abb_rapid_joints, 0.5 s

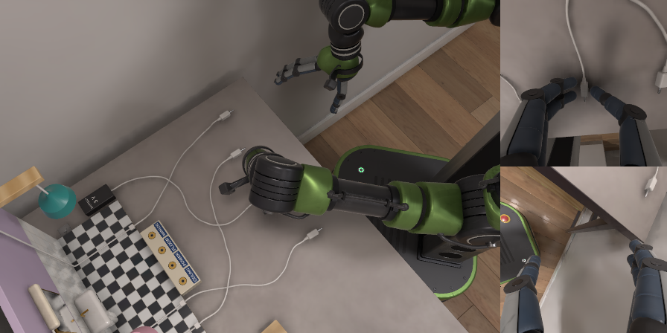R joints -23 -15 118 19 -110 30, 375 -61 797, 43 18 -88, 90 -14 41, 126, tips 0 -75 146, 12 74 147, -12 74 147. L joints 6 -9 113 35 -89 120, 424 199 804, -6 1 -100, 52 -85 -4, 19, tips 0 18 145, 12 -18 147, -12 -17 147. Torso joints 615. Camera 379 499 1684, 9 -37 -92, -98 -20 -2
T_ROB_R: MoveAbsJ [-23.1,-14.8,117.6,18.9,-110.1,29.9], vmax, fine, tool0;
T_ROB_R: g_MoveTo 126.1;
T_ROB_R: Set_thumb [0.0,-74.8,145.6];
T_ROB_R: Set_index [11.5,73.6,146.7];
T_ROB_R: Set_middle [-11.5,73.6,146.7];
T_ROB_L: MoveAbsJ [6.4,-8.8,113.3,34.8,-88.8,120.0], vmax, fine, tool0;
T_ROB_L: g_MoveTo 19.1;
T_ROB_L: Set_thumb [0.0,18.5,145.4];
T_ROB_L: Set_index [11.5,-18.1,146.9];
T_ROB_L: Set_middle [-11.5,-17.3,146.6];
Set_torso [614.7];

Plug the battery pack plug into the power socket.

T_ROB_R: MoveAbsJ [-23.1,-14.7,117.5,18.8,-110.1,29.9], vmax, fine, tool0;
T_ROB_L: MoveAbsJ [6.5,-8.9,111.5,35.2,-87.6,117.9], vmax, fine, tool0;
T_ROB_L: g_MoveTo 19.5;
T_ROB_L: Set_thumb [0.0,18.6,145.2];
T_ROB_L: Set_index [11.5,-18.2,147.3];
T_ROB_L: Set_middle [-11.5,-17.7,146.7];
